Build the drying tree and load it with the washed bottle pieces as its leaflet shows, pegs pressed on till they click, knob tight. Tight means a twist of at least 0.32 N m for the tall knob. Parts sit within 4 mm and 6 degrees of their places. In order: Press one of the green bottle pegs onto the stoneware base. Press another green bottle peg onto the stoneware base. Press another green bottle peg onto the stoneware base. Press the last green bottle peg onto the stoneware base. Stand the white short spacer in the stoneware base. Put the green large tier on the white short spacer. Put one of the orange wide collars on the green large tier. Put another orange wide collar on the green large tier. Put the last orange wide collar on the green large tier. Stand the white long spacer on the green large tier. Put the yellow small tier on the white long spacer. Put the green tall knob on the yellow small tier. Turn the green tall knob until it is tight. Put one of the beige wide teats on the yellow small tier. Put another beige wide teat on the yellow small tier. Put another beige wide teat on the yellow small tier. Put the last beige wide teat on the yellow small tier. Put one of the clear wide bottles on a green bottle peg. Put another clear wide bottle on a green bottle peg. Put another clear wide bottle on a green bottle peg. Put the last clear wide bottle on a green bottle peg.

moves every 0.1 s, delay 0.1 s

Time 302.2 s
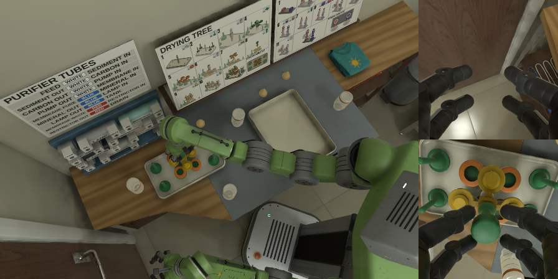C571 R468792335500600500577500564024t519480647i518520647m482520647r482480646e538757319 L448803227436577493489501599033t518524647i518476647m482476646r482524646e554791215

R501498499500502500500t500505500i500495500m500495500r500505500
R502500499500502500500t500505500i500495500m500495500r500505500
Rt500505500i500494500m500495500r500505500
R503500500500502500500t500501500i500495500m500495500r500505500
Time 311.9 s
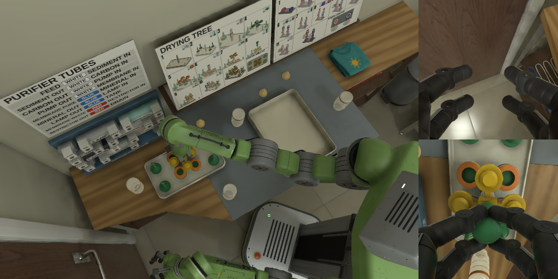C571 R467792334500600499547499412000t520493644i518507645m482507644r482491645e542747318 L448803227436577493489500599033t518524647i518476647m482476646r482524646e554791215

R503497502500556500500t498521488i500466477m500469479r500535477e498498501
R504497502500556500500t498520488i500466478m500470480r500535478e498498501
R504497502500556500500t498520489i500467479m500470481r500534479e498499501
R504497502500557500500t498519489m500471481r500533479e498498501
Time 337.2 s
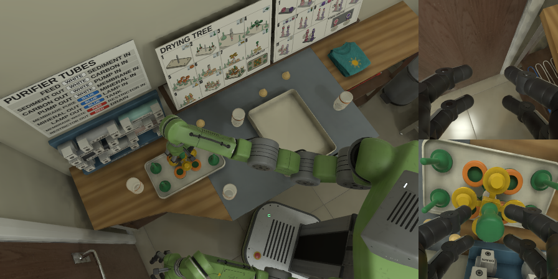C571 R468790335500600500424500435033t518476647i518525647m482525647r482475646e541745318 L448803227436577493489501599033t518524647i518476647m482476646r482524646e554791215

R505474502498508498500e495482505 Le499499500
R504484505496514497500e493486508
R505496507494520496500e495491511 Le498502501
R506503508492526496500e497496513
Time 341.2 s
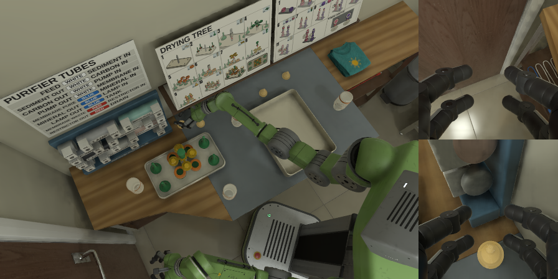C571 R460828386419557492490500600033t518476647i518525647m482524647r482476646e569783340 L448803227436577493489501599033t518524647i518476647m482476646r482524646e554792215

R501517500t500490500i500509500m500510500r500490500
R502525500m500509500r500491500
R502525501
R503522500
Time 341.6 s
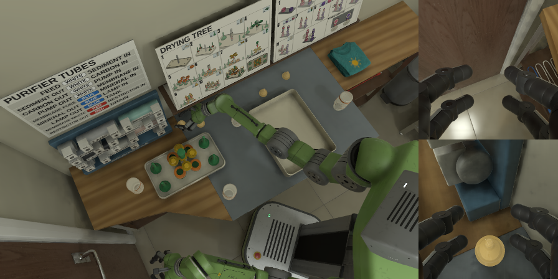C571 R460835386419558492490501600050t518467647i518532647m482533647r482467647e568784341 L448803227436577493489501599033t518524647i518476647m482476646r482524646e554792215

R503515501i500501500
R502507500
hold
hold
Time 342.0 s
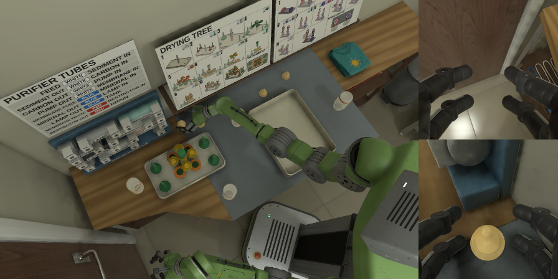C571 R460841387418557492490500600052t518466647i518534647m482534647r482466646e567785342 L448803227436577493489501599033t518524647i518476647m482476646r482524646e554792215

R501499499
hold
hold
hold
R502499500
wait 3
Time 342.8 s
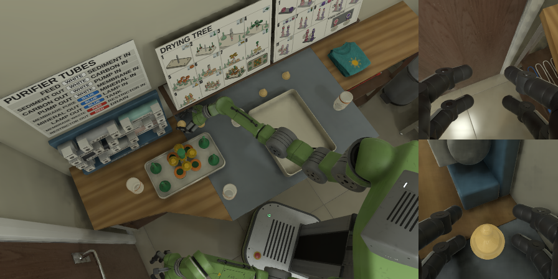C571 R461841387419557492490500600052t518466647i518534647m482534647r482466646e567785342 L448803227436577493489501599033t518524647i518476647m482476646r482524646e554792215

R500499499t500506500i500494500m500494500r500505500
R500500500501500500500t500511500i500489500m500489500r500511500
Rt500505499i500494499m500493499r500506499
Rt500514496i500480494m500479494r500521494
Rt500524490i500466485m500466485r500535485
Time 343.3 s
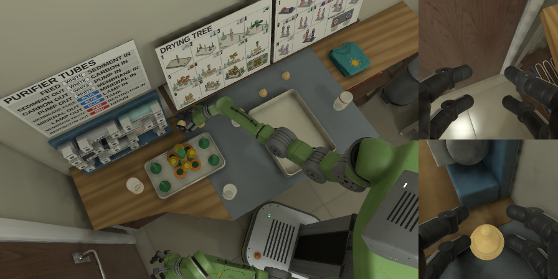C571 R461841387419557492490499600036t518474647i518526646m482526647r482473646e567785342 L448802227436577493489501599033t518524647i518476647m482476646r482524646e554792215

Rt500528487i500462480m500460479r500540480
Rt500514494i500480491m500466484r500535484
Rt500485507i500520509m500501502r500500502
R501497499
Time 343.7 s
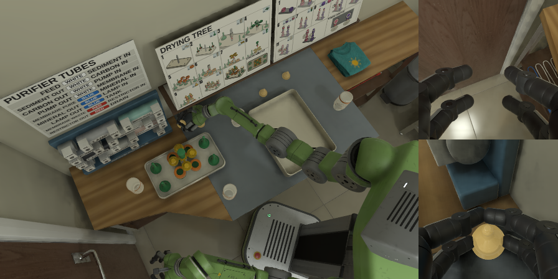C571 R461841387419558492490500600000t518492640i518502638m482522645r482477645e567785342 L448803227436577493489501599033t518524647i518476647m482476646r482524646e554792215

R501486499r500500502
R502474496t500496501
R505464487r500502500e511503487
R509460475e516508479
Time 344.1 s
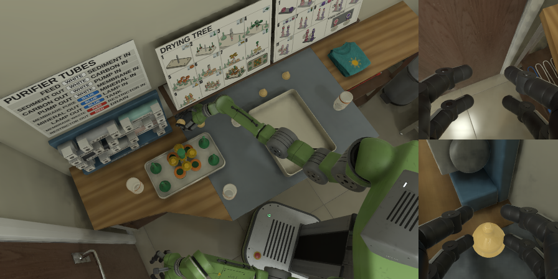C571 R461836387418557493491499600028t518477647i518521646m482524647r482476648e568785341 L448803227436577493489501599033t518524647i518476647m482476646r482524646e554792215

R512456464500501500500
R513454458m500498499r500503499
R514453457499497499500m500497499
R513451460499492499500
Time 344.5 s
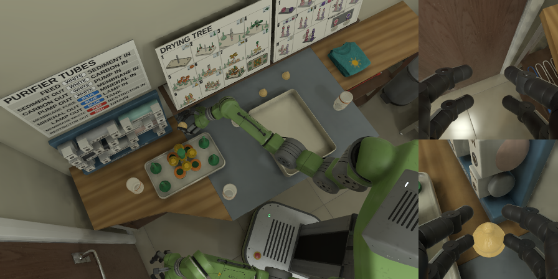C571 R466817372419558494492499600029t518477647i518522646m482524647r482476647e578788328 L448803227436577493489501599033t518524647i518476647m482476646r482524646e554791215

R513449465499486500500r500503499
R513447470499482502500m500497499
R509444474499486504500
R504444475498494507500m500496499r500503498
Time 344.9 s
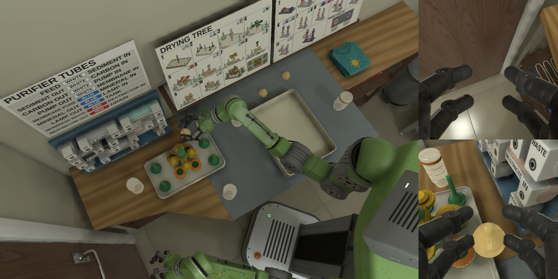C571 R470799359420557481476499597029t518477647i518522646m482524647r482477647e580784326 L448803227436577493489501599033t518524647i518476647m482476646r482524646e554791215

R500444474497504510500
R496447473497510510500
R489457470498508506500m500496499r500504499
R481469466499501501500
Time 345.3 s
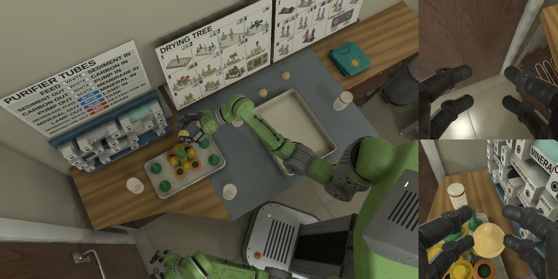C571 R470776349414547482479499598029t518477647i518522646m482524647r482476646e582781322 L448803227436577493489501599033t518524647i518476647m482476646r482524646e554791215

R474489464501492495500m500495499
R471505464503487490500
R478524471503488490500
R488537478502491494500
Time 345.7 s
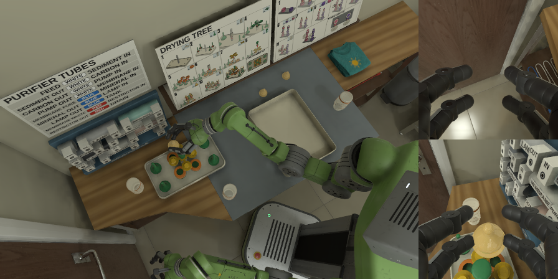C571 R460771335418552477472499596029t518477647i518522646m482523647r482476646e573775320 L448803227436577493489501599033t518524647i518476647m482476646r482524646e554791215

R497547487r500505500
R500547492
R502540498500500500500
R501529501
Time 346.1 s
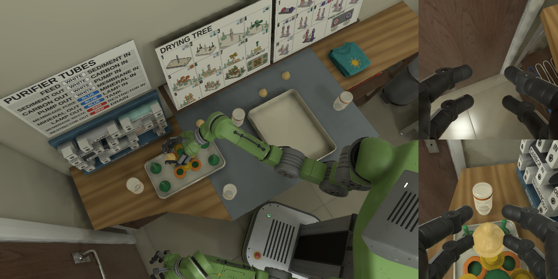C571 R457788328423557471465499594029t518477647i518522646m482523647r482476647e572779319 L448803227436577493489501599033t518524647i518476647m482476646r482524646e554791215

R501516502
R501506500m500495498
Rr500506498
hold
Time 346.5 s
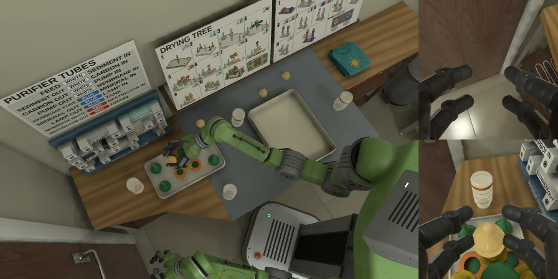C571 R456796328423557471465500594029t518477647i518522646m482523647r482477647e573782318 L448803227436577493489501599033t518524647i518476647m482476646r482524646e554791215

Rm500495499
R501499500
Rm500494499
hold
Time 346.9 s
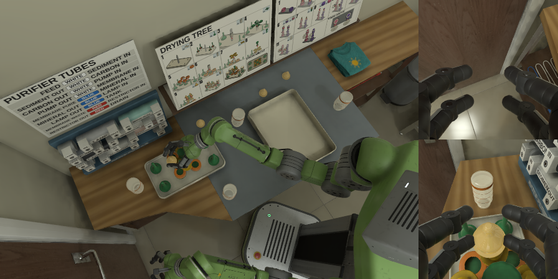C571 R457796328423557471465500594029t518477647i518522646m482524647r482477647e573782318 L448803227436577493489501599033t518524647i518476647m482476646r482524646e554791215

hold
hold
R502504502e498506501 Le496505501
R503509503m500493498
R503512503
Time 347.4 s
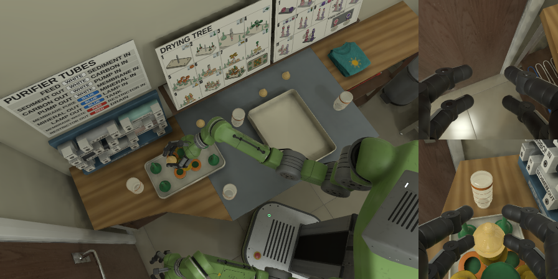C571 R457797329423557471465499594029t518477647i518522646m482524647r482477647e573783318 L448803227436577493489501599033t518524647i518476647m482476646r482524646e554791215

R502510502
R502511501
R502508500
R502505500r500506498
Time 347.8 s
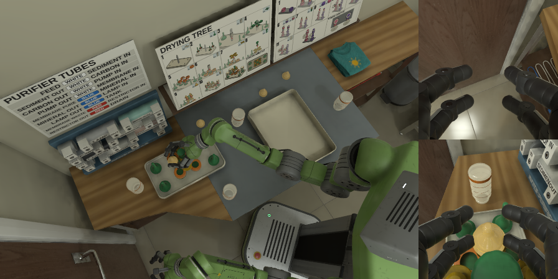C571 R457802330423557471465500594029t518477647i518522646m482523646r482477647e574785318 L448803227436577493489501599033t518524647i518476647m482476646r482524646e553792216

R503503499m500493499
hold
hold
Rm500492498
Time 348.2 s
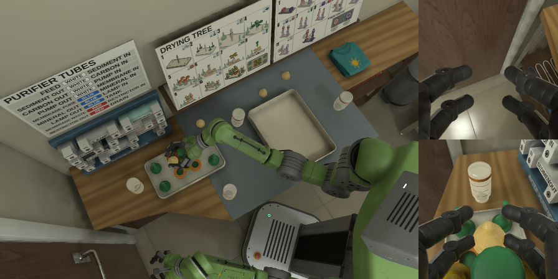C571 R458802330423557471465499594029t518477647i518522646m482524647r482478646e575786318 L448803227436577493489501599033t518524647i518476647m482476646r482524646e553792216

hold
hold
R502502501m500491498
R502502502
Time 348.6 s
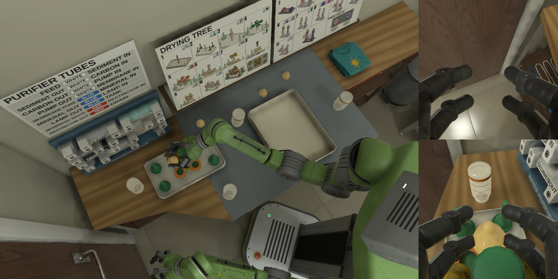C571 R457802330423557472465499594029t518477647i518522646m482524647r482478646e575786318 L448803227436577493489501599033t518524647i518476647m482476646r482524646e553792216

R502501502
hold
hold
hold
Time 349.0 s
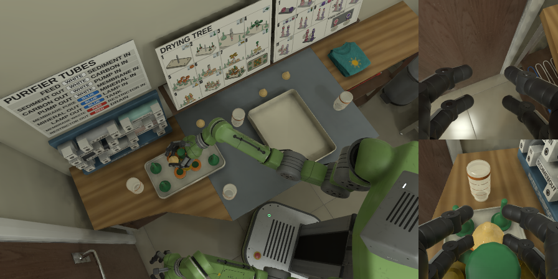C571 R458803331423557471465499594029t518477647i518522646m482522647r482477646e575786318 L448803227436577493489501599033t518524647i518476647m482476646r482524646e553792216

Rt500494500i500506500m500499498r500500499
Rt500489500i500512500m500506498r500493499
Rt500490500m500508499r500492499
Rm500509500r500492500
